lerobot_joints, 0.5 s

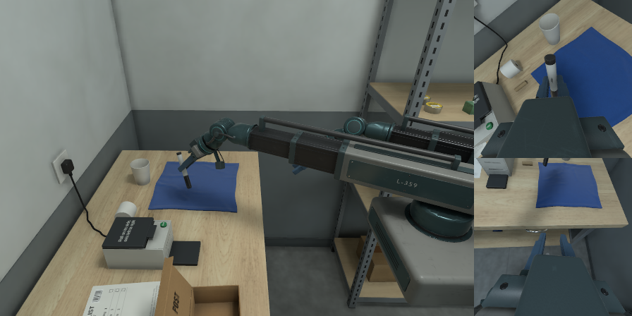R joints -58 77 84 23 -50 -34, 371 473 159, 8 70 -71, 99 -12 0, 29. L joints 64 107 107 -4 -49 -8, 383 867 148, 25 61 -75, 84 -53 -15, 15. Torso joints 738. Camera -551 663 766, 85 1 -53, 2 -100 0
{"right_j1.pos": -57.7, "right_j2.pos": 77.4, "right_j3.pos": 83.5, "right_j4.pos": 23.2, "right_j5.pos": -50.3, "right_j6.pos": -34.1, "right_grip.pos": 37, "left_j1.pos": 63.6, "left_j2.pos": 106.9, "left_j3.pos": 106.9, "left_j4.pos": -3.8, "left_j5.pos": -48.7, "left_j6.pos": -7.6, "left_grip.pos": 19, "t1.pos": 738.4}

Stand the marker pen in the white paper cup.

{"right_j1.pos": -57.7, "right_j2.pos": 77.4, "right_j3.pos": 83.5, "right_j4.pos": 23.2, "right_j5.pos": -50.3, "right_j6.pos": -34.2, "right_grip.pos": 37, "left_j1.pos": 63.9, "left_j2.pos": 144.8, "left_j3.pos": 144.8, "left_j4.pos": 0.1, "left_j5.pos": -35.5, "left_j6.pos": -2.6, "left_grip.pos": 1, "t1.pos": 738.4}
